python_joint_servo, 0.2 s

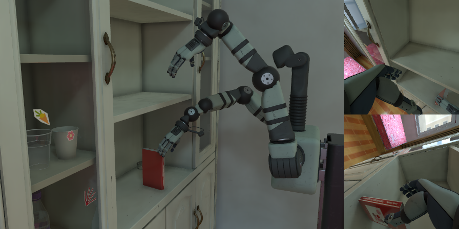R joints 131 1 56 78 23 -20 -82, 571 107 180, 43 -4 -90, 12 99 1, 65, tips 12 1 105, 18 78 106, 4 78 106, -10 78 102. L joints 170 -2 -15 39 70 -96 -6, 428 294 556, 40 -47 -79, -51 -83 23, 81, tips 13 10 103, 18 -89 104, 3 -89 105, -11 -90 102. Torso joints 795. Camera 2 1309 587, 41 -90 -18, -91 -41 0
right.servo_j([2.284, 0.023, 0.982, 1.358, 0.402, -0.355, -1.432])
right.gripper.move(0.065)
right.move_thumb(0.012, 0.001, 0.105)
right.move_index(0.018, 0.078, 0.106)
right.move_middle(0.004, 0.078, 0.106)
right.move_ring(-0.010, 0.078, 0.102)
left.servo_j([2.967, -0.043, -0.258, 0.680, 1.227, -1.673, -0.103])
left.gripper.move(0.081)
left.move_thumb(0.013, 0.010, 0.103)
left.move_index(0.018, -0.089, 0.104)
left.move_middle(0.003, -0.089, 0.105)
left.move_ring(-0.011, -0.090, 0.102)
torso.move(0.795)

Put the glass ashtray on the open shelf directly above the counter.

right.servo_j([2.287, 0.023, 0.984, 1.359, 0.404, -0.358, -1.430])
right.move_index(0.018, 0.077, 0.106)
